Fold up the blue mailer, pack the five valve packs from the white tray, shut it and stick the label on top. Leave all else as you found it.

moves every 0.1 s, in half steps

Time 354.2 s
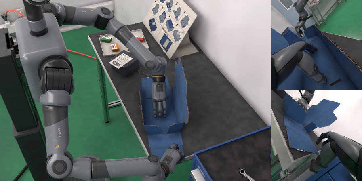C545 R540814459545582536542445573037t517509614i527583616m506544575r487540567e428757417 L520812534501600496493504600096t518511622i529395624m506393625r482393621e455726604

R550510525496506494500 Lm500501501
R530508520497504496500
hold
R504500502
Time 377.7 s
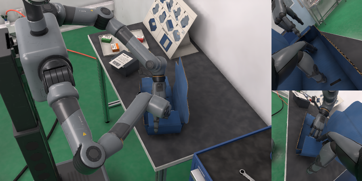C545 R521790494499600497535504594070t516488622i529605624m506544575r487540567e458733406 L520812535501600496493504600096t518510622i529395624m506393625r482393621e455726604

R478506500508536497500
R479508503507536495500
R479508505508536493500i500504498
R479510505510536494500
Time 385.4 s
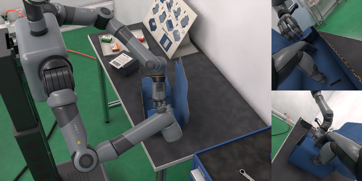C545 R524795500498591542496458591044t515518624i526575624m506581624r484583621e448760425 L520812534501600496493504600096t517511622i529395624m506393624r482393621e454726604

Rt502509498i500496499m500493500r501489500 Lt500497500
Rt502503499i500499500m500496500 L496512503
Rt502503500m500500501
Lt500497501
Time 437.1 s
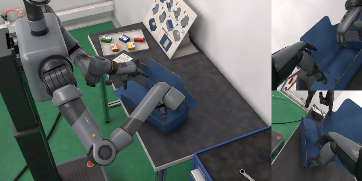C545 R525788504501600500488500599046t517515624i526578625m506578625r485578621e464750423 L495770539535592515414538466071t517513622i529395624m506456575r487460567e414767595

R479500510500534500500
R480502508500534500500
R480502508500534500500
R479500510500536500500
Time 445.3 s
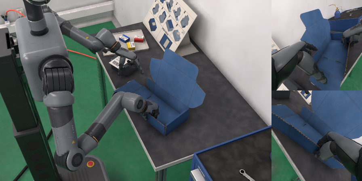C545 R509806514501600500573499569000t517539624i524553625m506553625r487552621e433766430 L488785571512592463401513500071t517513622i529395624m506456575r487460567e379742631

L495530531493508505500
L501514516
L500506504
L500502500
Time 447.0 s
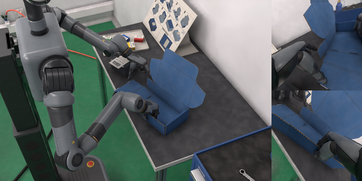C545 R509806514501600500573500569000t517539624i524553625m506553625r487552621e433766430 L500806583508592461401511506071t517513622i529395624m506456575r487460567e390742632

hold
L500500500
hold
hold
L494500495
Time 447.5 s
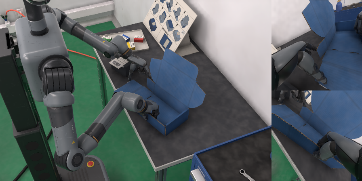C545 R509806514501600500573499569000t517539624i524553625m506553625r487552621e433766430 L500807583508592461401511505071t517513622i529395624m506456575r487460567e390742631

L485498490
L476496486
L472496484
L472496477503500499500
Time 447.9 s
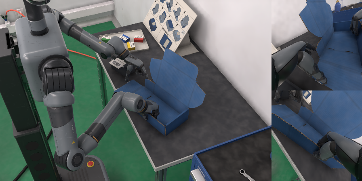C545 R509806514501600500573500569000t517539624i524553625m506553625r487552621e433766430 L496806580508592461401511505071t517513622i529394623m506456575r487460567e386743631

L472496470505500498500
L477496466505500498500
L481494461504500497500
L488494458506500496500i500501500
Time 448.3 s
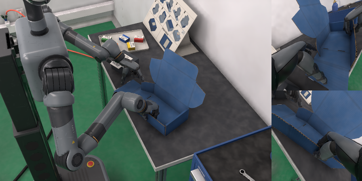C545 R509806514501600500573500569000t517539624i524553625m506553625r487552621e433766430 L491805573510593464401513505072t517513622i529394623m506456575r487460567e380747627

L495496457506500496500
L500496455505500498500
L504496457505500498500e510528476
L512498459506500496500e514528476
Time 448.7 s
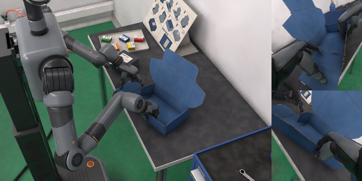C545 R509806514501600500573500569000t517539624i524553625m506553625r487552621e433766430 L490804564512594469401514505071t517513622i529395623m506456575r487460567e380754621

L520498461505500496500
L524500465504500497500
L529500470505500498500i500501500
L532502476505498498500i500503501
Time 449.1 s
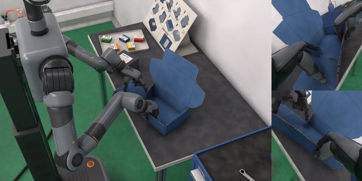C545 R509806514501600500573500569000t517539624i524553625m506553625r487552621e433766430 L495804556514595472401516506071t517513622i529396624m506456575r487460567e386760615

L534502481505498498500i500503501
L531504487505500498500i500503501
L527504491504500497500i500503501
L521502495504500497500i500503501
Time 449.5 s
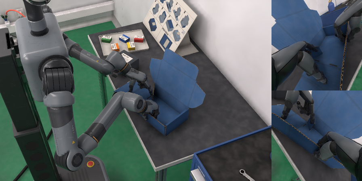C545 R509806514501600500573500569000t517539624i524553625m506553625r487552621e433766430 L502805553516596476402517505068t517513622i528401625m506456575r487460567e392763611

L517500497
Rr500495497 L512500499i500501500
hold
hold
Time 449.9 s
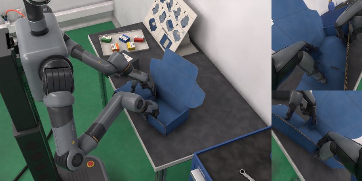C545 R509806514501600500573499569000t517539624i524553625m506553625r487552620e433766430 L504805553516596477402518506066t517513622i528404626m506456575r487460567e394764610

Li500498500
Rr500496498
hold
Li500499499
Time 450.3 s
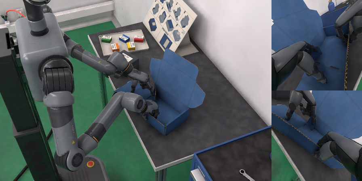C545 R509806514500600500573499569000t517539624i524553625m506553625r487552620e433766430 L504805553516596477402518506067t517513622i528404626m506456575r487460567e394764610

L502500501i500498499
L506502501
L513502502
L515502501
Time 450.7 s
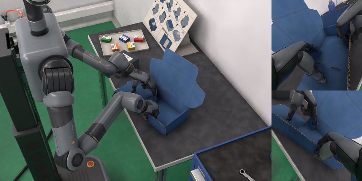C545 R509806514501600500573499569000t517539624i524553625m506553625r487552620e433766430 L506805553516596477402518506067t517513622i528403625m506456575r487460567e395764610

L513500500
L509500500i500499500
hold
L500500500i500500501
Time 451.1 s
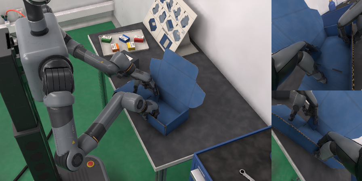C545 R509806514501600500573500569000t517539624i524553625m506553625r487552620e433766430 L507805553516596477402518506067t517513622i528403626m506456575r487460567e397764610

hold
hold
Li500499499
Li500497499
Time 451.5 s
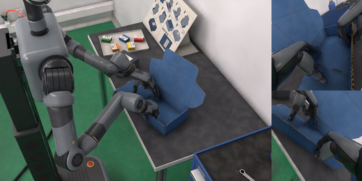C545 R509806514500600500573499569000t517539624i524553625m506553625r487552620e433766430 L507805553516596477402518506067t517513622i528404626m506456575r487460567e397764610

Li501496498
Li501495498
hold
Li500497499
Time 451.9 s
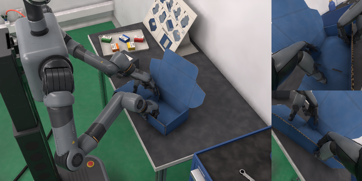C545 R509806514500600500573500569000t517539624i524553625m506553625r487552620e433766430 L507805553516596477402518506068t517513622i528400624m506456575r487460567e397764610

Li500500501
Li500502501
hold
Li500502500
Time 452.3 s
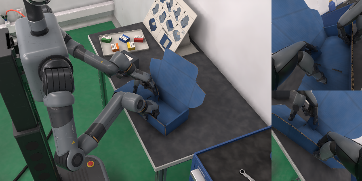C545 R509806514501600500573499569000t517539624i524553625m506553625r487552620e433766430 L507805553516596477402518506067t517513622i528403626m506456575r487460567e397764610

hold
hold
hold
Li500501500
hold
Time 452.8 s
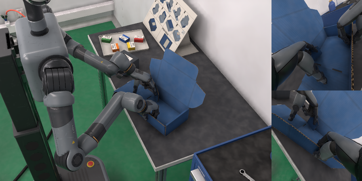C545 R509806514501600500573499569000t517539624i524553625m506553625r487552620e433766430 L507805553516596477402518506067t517513622i528404626m506456575r487460567e397764610

hold
Li500501500
Li500501501
Li500501501
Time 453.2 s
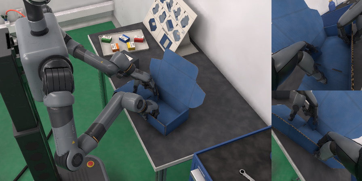C545 R509806514501600500573499569000t517539624i524553625m506553625r487552620e433766430 L507805553516596477402518506066t517513622i528405626m506456575r487460567e397764610

hold
L500500500
Rt503519492m500495497r500497498 L488500501i500498499
L473498500497500501500i500497499
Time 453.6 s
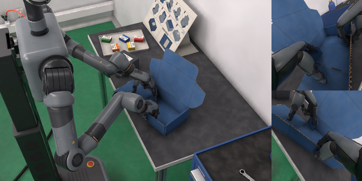C545 R509806514500600500573500569000t517539624i524553625m506553625r487552620e433766430 L506805553516596477402518506065t517513622i528406627m506456575r487460567e396764610

L455494509495500502500i500496499
L444490518494500504500
L444488535493502505500i501494499
L453484548492502503500i501493498e455454549
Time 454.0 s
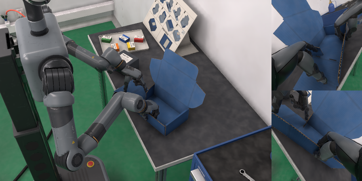C545 R508807514500600500573500569000t517539623i524553625m506553624r487552620e433766430 L494802559514595472401516505069t517513622i528400625m506456575r487460567e385760615

R500506500 L460478547496500498500i501494498
Rr500498499 L463476537501500494500i500496499
L453478514507498486500
L440484490514496480500
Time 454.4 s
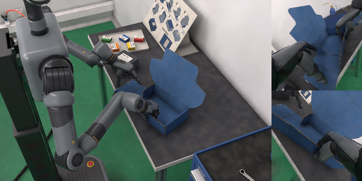C545 R509807514500600500573500569000t517538623i524553625m506553624r487552620e433766430 L484798565522594475403524505071t517513622i529394624m506456575r487460567e373753620

L434490471515496479500
L435496465515496479500
L438502459514496480500
L442506455513496484500
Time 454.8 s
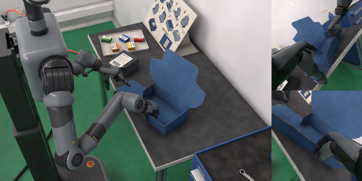C545 R509807514500600500573500569000t517538623i524553625m506553624r487552620e433766430 L471797558536592486407537505071t517513622i529395624m506456575r487460567e352755604

L446514452509496487500
L452522453505496489500
L467538463505498491500
L481554475
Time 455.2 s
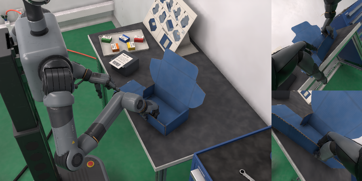C545 R508807514500600500573500569000t517539623i524553625m506553624r487552620e433766430 L462803549543590491410544505071t517513622i529395624m506456575r487460567e337752580

L493554487
L501542498
L504522502
hold
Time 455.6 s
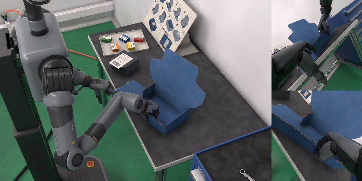C545 R508807514500600500573500569000t517539623i524553625m506553624r487552620e433766430 L462810548544590491410544505071t517513622i529395624m506456575r487460567e336753571

L502502501
hold
L502500501
L508498506
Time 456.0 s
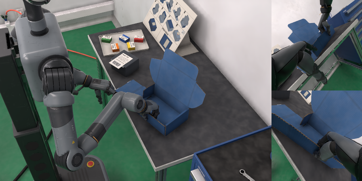C545 R508807514500600500573500569000t517539623i524553625m506553624r487552620e433766430 L462810548543590491410544505071t517513622i529395624m506456575r487460567e337753571

L513498514e513510536
L521496520496502503500e525514566
L528496525493504505500e537516586
L533496523492504507500e547514593
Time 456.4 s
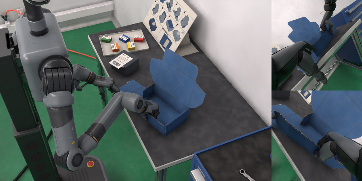C545 R508807514500600500573499569000t517539623i524553625m506553624r487552620e433766430 L467809553541590487409542505071t517513622i529395624m506456575r487460567e342756584

L535496520491504509500
L539494515491504509500
L543494508491504509500
L545492500491502509500
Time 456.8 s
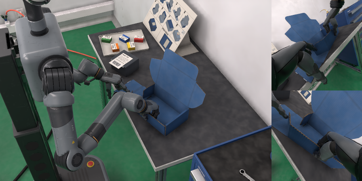C545 R508807514500600500573500569000t517539623i524553625m506553624r487552620e433766430 L475808555535592479407536506071t517513622i529396624m506456575r487460567e354758601

L543492495491502509500i500498499
L541492490491504509500
L538494483491504509500
L534496477491502509500i501495498
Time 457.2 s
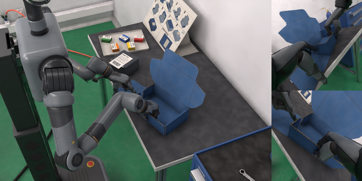C545 R509807514500600500573500569000t517538623i524553625m506553624r487552620e433766430 L483807552528592472405531505069t517513622i529398625m506456575r487460567e367760608

L531496473491502509500
L525498468491502509500i501493498
L520498465491504509500
L512498463489504508500i501494498
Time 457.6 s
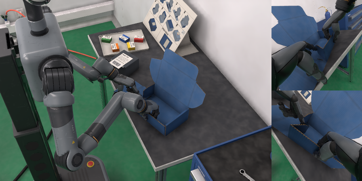C545 R509807514500600500573500569000t517539623i524553625m506553624r487552620e433766430 L488806544521591465403525506072t517513622i529393623m506456575r487460567e377763609

L507498463492502507500
Rt503520492m500496498r500499500 L504500466493502505500
L501500471495500504500i500501500
L497502479496500503500
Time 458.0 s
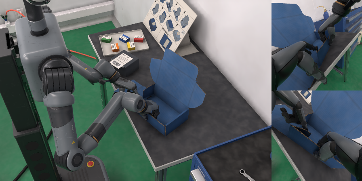C545 R508807514500600500573500569000t517539623i524553625m506553624r487553620e433766430 L488806538517590461402521505072t517513622i529393623m506456575r487460567e381765607

L497502485
Li500499500
L499500497
hold
hold
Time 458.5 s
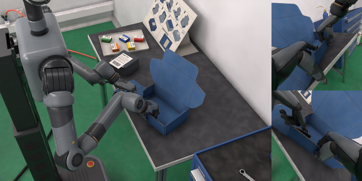C545 R508807514500600500573500568000t517539623i524553625m506553624r487553620e433766430 L488807536517590460402521505072t517513622i529394623m506456575r487460567e381766605

hold
hold
hold
hold
Li500501500
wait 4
Li500501501
hold
hold
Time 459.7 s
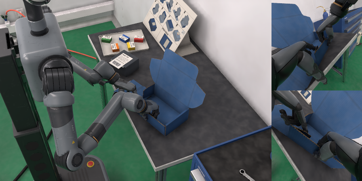C545 R508807514500600500573500568000t517539623i524553625m506553624r487553620e433766430 L488806536517590460402521505072t517513622i529394623m506456575r487460567e381766605

hold
Li500501500
hold
L501502503i500501500
L504500513503500499500
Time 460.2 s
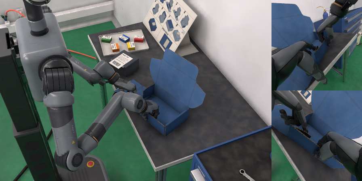C545 R508807514500600500573500568000t517539623i524553625m506553624r487553620e433766430 L488807536517590460402521505071t517513622i529395623m506456575r487460567e381766606

L507500530506500496500
L498500548509498491500i500502500
L484500562514496487500i500503501e459478519
L467498562516496486500i500501501e437474513
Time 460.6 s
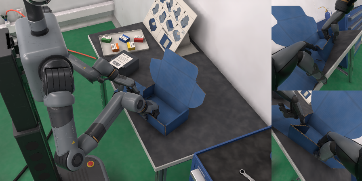C545 R508807514500600500573500568000t517539623i524553625m506553624r487552620e433766430 L487806546523592467404526505070t517513622i529397624m506456575r487460567e376762609

L452494554516496486500i500498500
L446490549517496480500
L444488548517498475500
R496506498 L442490549519498472500
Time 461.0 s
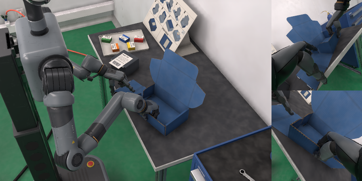C545 R508807514500600500573500569000t517539623i524553625m506553624r487553620e433766430 L476804558537590479408539507071t517513622i529396624m506456575r487460567e356756605

R493504496 L441492546518500469500
R488506494 L434500538512502468500
R484506492 L426506530508502471500
R483506494 L434508520506500476500
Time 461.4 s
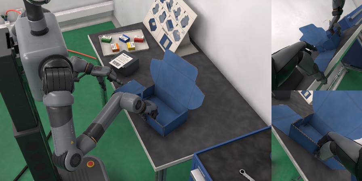C545 R507807513501600500573500568000t517539623i524553625m506553624r487552620e431765429 L463803567557581487420558513071t517513622i529396624m506456575r487460567e334750578

R487506495i499487495m500496499r500498499 L452508511505500482500
L477506506503500490500
hold
L499500502
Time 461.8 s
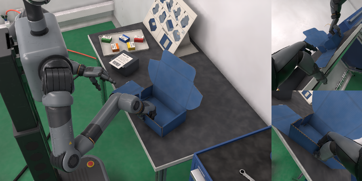C545 R505807513501600500573500568000t517539623i524553625m506553624r487552620e429765428 L456803568564576489425565514071t517513622i529396624m506456575r487460567e331746565

hold
L500500500
Lm500500503
Li500498499m500499518r500501511
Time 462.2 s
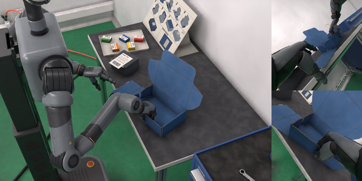C545 R505807513501600500573500568000t517539623i524553625m506553625r487552620e429765428 L456803568563576489425564514070t517513622i529396624m506456577r487460567e330746565

Lm500480540r500490537
Lm500450544r498462552
Lm500440530r495436540
Lm500456510r495443517
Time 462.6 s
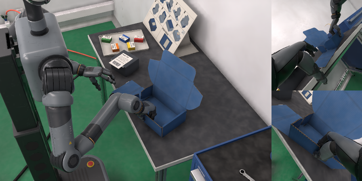C545 R505807513501600500573500568000t517539623i524553625m506553625r487552620e429765428 L456803568563576489425564514095t517513622i529398625m506405625r484414623e330746565

Lm500479500r498473502
Lr499489498
Lt500498501i500501500m500502500r500500499
L504504500499500497500i500499500m500501500
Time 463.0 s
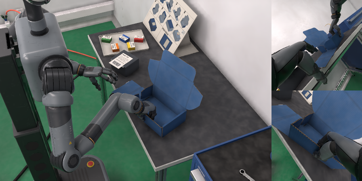C545 R505807513501600500573500568000t517539623i524553625m506553625r487552620e429765428 L456803568564576489425565514096t517512622i528401626m506395625r482397621e330746565

L509510500498500495500t500493502i500502500m500503500r500505500
L515520501499502493500t500496501i500501499m500504500
L520526501497502492500t500492501i499507499m500509500r501508500
L521532499497502492500t500490500i500506498m500512500r501512500
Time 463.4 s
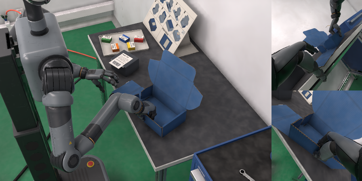C545 R505807513501600500573500568000t517539623i524553625m506553625r487552620e429765428 L460808568568572487429569514085t517506624i528407627m506402625r483404621e334751563

Rt503519493i499487494m500496498r500499500 L520534497498502490500m500512500r501512500
L525532495499502493500i500505499m500512500r501512500
L530526493t499495499i499510500m500512500r501512500
L531516491t499490500i499513500m500512500r500505500
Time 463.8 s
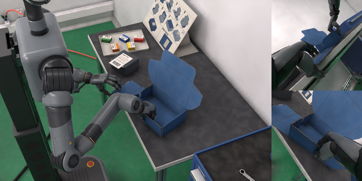C545 R505807513501600500573500568000t517539623i524553625m506553624r487552620e429765428 L465814567571569485432572514063t517496624i527416625m506417625r484420621e341757562

L526506493500500500500t500488500i499506500m500505500r500505500
L515500497t500490500i500505500m500504500
Lt500499500i500503500
Lt500501500i500502500
Lt500499500
